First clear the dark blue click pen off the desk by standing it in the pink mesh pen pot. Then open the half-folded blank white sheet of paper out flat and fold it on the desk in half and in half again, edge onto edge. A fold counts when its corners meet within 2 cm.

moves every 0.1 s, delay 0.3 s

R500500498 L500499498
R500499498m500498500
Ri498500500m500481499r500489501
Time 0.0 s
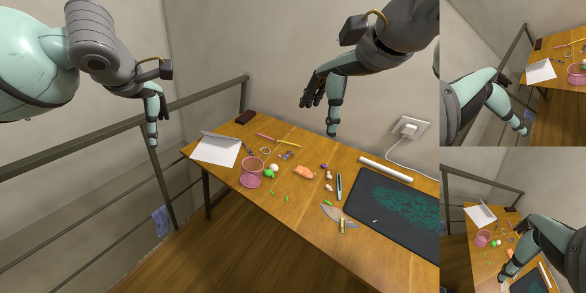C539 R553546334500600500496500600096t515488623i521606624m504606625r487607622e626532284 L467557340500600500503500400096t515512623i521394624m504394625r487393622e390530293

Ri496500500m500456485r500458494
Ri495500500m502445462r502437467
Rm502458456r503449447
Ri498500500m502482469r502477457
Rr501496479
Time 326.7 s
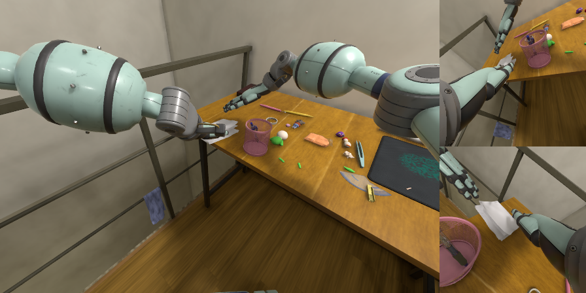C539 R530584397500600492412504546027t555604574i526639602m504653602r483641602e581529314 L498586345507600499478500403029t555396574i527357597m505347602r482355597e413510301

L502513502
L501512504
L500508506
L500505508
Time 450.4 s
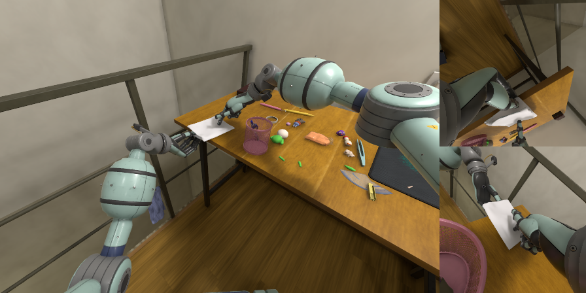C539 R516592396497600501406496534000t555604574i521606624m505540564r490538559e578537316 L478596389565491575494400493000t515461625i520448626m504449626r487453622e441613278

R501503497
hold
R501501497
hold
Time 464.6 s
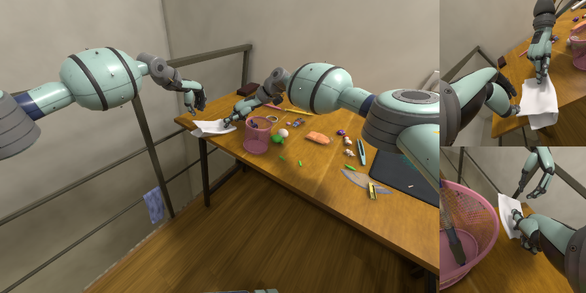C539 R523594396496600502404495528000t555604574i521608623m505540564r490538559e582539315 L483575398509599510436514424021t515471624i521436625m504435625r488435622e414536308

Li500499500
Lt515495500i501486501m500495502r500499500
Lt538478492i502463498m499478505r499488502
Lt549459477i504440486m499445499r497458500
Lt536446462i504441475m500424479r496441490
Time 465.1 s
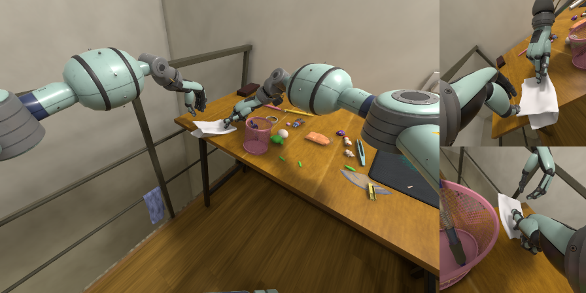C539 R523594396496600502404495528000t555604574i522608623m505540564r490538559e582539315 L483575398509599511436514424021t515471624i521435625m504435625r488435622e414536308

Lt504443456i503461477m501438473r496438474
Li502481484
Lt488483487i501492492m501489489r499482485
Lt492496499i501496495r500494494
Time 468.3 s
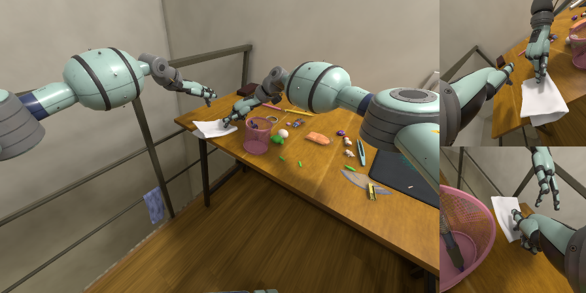C539 R523593396497600501404496528000t555604574i521606624m505540564r490538559e581538315 L483575398509599511436514424010t556396574i521396625m505346602r483356598e414536308

R499495497
R500495497 Li500499500
R500495497 Li500502501
R500494497 Li500501501
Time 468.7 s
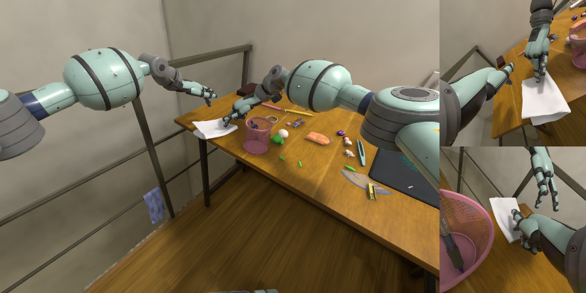C539 R522591396497600501404497528000t555604574i521606624m505540564r490538559e581537315 L483575398509599511436514424011t556396574i521395624m505346602r483356598e414536308

R500493497
R501494497 Li500499500
R500496496
hold
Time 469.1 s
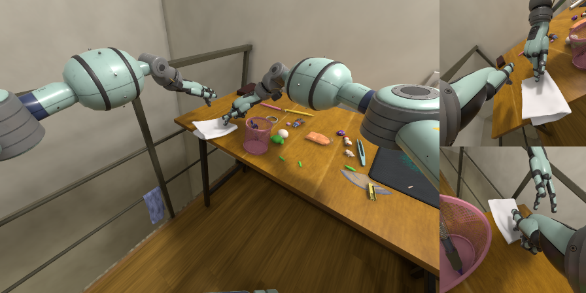C539 R522590396497600501404497528000t555604574i521606624m505540564r490538559e580536315 L483575398509599511436514424010t556396574i521396625m505346602r483356598e414536308

hold
R500502496
R501503496
R501500496
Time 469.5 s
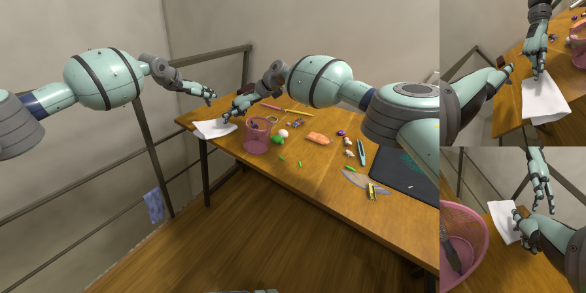C539 R522589396497600501404496528000t555604574i521606624m505540564r490538559e580536315 L483575398509599511436514424011t556396574i521395624m505346602r483356598e414536308

R501495497
R500491497
R500490497
R501490497
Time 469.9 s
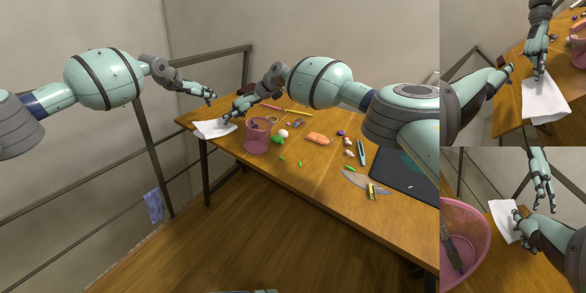C539 R522589396497600501404497528000t555604574i521606624m505540564r490538559e581536315 L483575398509599511436514424011t556396574i521394624m505346602r483356598e414536308

R501491497
R501493497
R500495497
hold
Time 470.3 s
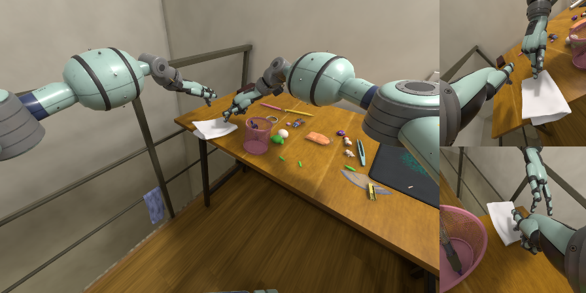C539 R523586396497600501404497528000t555604574i521606624m505540564r490538559e580534315 L483575398509599511436514424011t556396574i521394624m505346602r483356598e414536308

hold
hold
hold
hold
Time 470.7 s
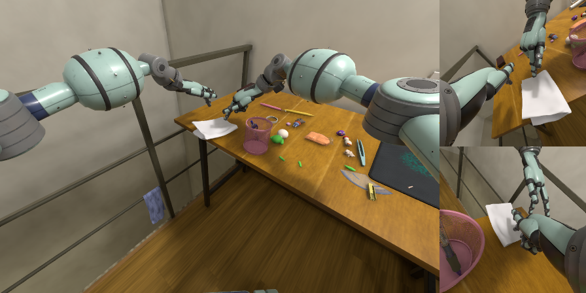C539 R522584396497600501404497528000t555604574i521606624m505540564r490538559e580534315 L483575398509599511436514424011t556396574i521394624m505346602r483356598e414536308

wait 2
R505498498500501500500
R509497500500503501500
R516497503501505501500
R522497505501506501500
R526496507501507501500
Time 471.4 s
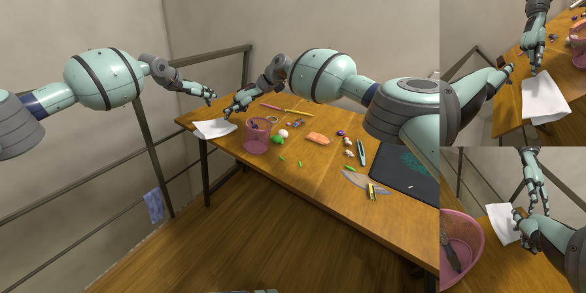C539 R524584397496600501405496530000t555604574i521606624m505540564r490538559e581534315 L483575398509599511436514424011t556396574i521394624m505346602r483356598e414536308

R526495508500508501500
R525496507500508501500
R524496506501507501500
R519497503501505500500
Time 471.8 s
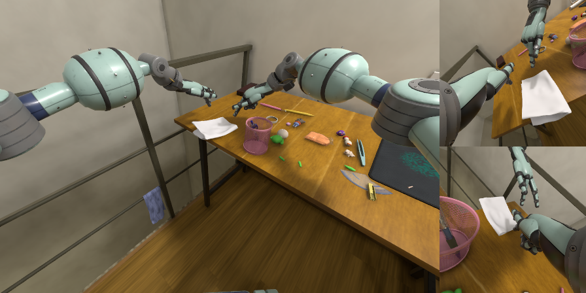C539 R534583401495600502408494539000t555604574i521606624m505540564r490538559e584534314 L483575398509599511436514424011t556396574i521394624m505346602r483356598e414536308

R512497500501504500500
R505498498
hold
hold
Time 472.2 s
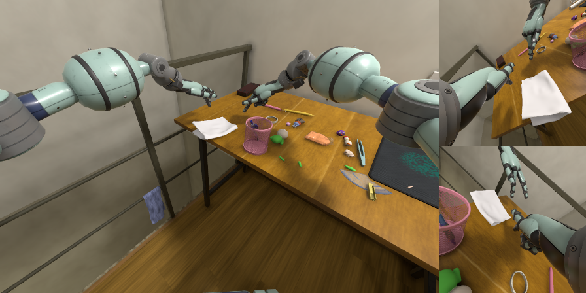C539 R542582404494600503412493546000t555604574i521606624m505540564r490538559e586534313 L483575398509599511436514424011t556396574i521394624m505346602r483356598e414536308

R500499495500500500500
Li501491496
Li502493497
Li503495498
Li502494497
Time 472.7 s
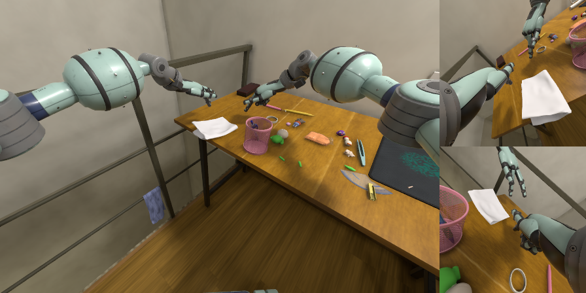C539 R542582405494600503412493547000t555604574i521606624m505540564r490538559e586534313 L483575398509599511436514424012t556396574i521393624m505346602r483356598e414536308

Li501494497
hold
Li501494496
Li501494496
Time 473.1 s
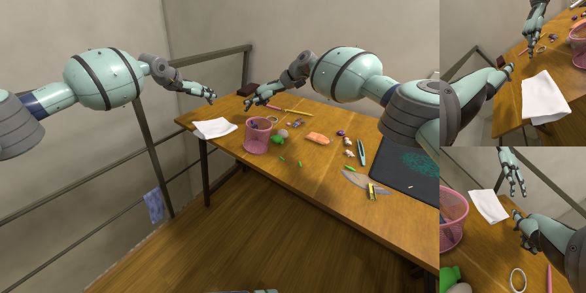C539 R542582405494600503412493547000t555604574i521606624m505540564r490538559e586534313 L483575398509599511436514424016t556396574i524384619m505346602r483356598e414536308

Li501494496
Li501491494
Li501492494
Li501493494
